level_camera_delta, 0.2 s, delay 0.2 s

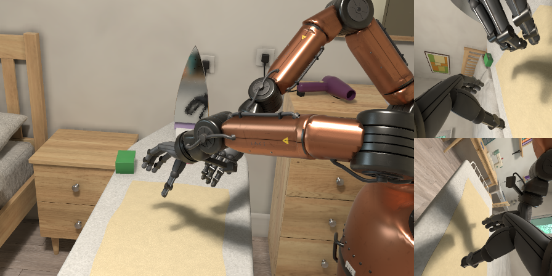R 58 489 956, -30 95 6, -48 -9 -87, 76, tips 13 -5 104, 17 83 105, 3 84 105, -10 84 102. L -80 468 884, -47 88 -4, 38 16 -91, 76, tips 13 5 104, 18 -83 105, 3 -84 105, -10 -84 102. Camera 1465, 2 38 92, 100 -5 0

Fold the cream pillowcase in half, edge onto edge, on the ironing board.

R483510446506470507501t500500500i500500500m500500500r500501500 L448523500491530513501t500500500i500500500m500500500r500500500
